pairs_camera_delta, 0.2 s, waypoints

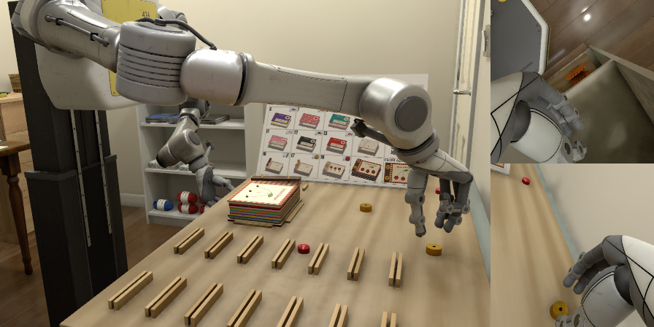R 312 101 745, 3 97 26, 91 -13 39, 37, tips 14 24 134, 26 77 136, 7 77 135, -11 43 71. L -22 114 1343, 89 39 -25, 29 -89 -36, 14, tips 16 -36 134, 25 -66 136, 6 -66 135, -11 -67 131. Base. Camera 1198, -4 -97 -25

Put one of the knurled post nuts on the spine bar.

R: position x=+4 y=+3 z=-3 rotation rx=-0.6 ry=+0.2 rz=-0.3 grip=+1 thumb thumb_x=+0 thumb_y=+0 thumb_z=+0 index index_x=+0 index_y=+0 index_z=+0 middle middle_x=+0 middle_y=+0 middle_z=+0 ring ring_x=+0 ring_y=+0 ring_z=-1 | L: position x=-1 y=+0 z=+0 rotation rx=-0.3 ry=-0.2 rz=-0.2 grip=+1 thumb thumb_x=-1 thumb_y=+1 thumb_z=+0 middle middle_x=+0 middle_y=+1 middle_z=+0 | base forward=+1 left=+1 turn_left=+0.0
